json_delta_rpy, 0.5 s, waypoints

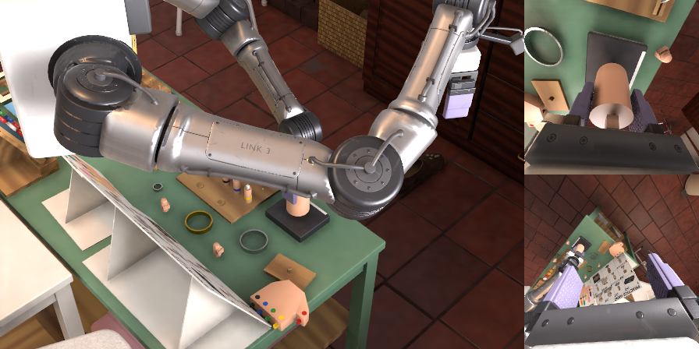R 590 -122 560, 0 0 -100, 0 -100 0, 94. L 400 139 100, 0 0 -100, 81 59 0, 49. Camera 157 -1083 1350, 9 71 -69, 99 -14 -2

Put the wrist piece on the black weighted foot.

{"right": {"position": {"x": 0.2, "y": -0.3, "z": 0.0}}, "left": {"position": {"x": 1.0, "y": -0.2, "z": -5.5}, "rotation": {"roll": -0.2, "pitch": -0.1, "yaw": 0.0}, "grip": 0.42}}
